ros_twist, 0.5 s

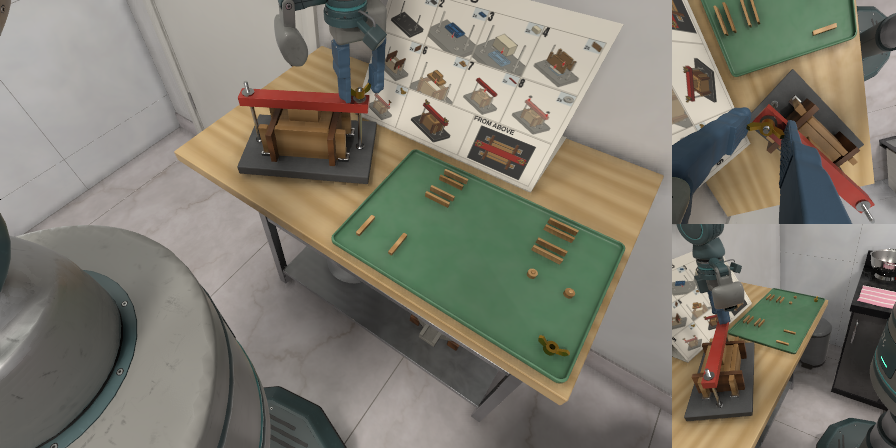R 619 -23 967, 0 0 -100, -69 72 0, 42. Camera 47 -293 1412, 53 29 -80, 43 -90 -5

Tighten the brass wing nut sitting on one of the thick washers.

twist: {linear: {x: 0.024, y: 0.010, z: 0.001}, angular: {x: -0.01, y: 0.01, z: -1.19}}
gripper: {position: 0.036}
